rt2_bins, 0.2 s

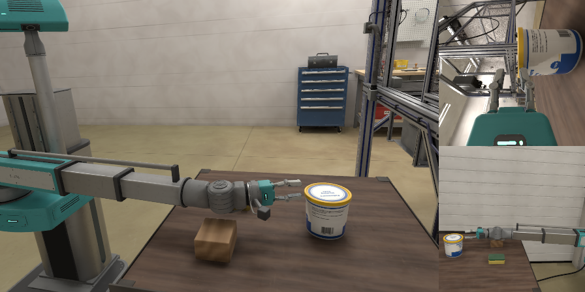R 114 1032 918, -24 97 5, -1 5 -100, 26. Camera 820 1012 1267, -92 -23 -31, -23 97 -5

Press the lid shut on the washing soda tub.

0 128 128 128 128 128 128 162
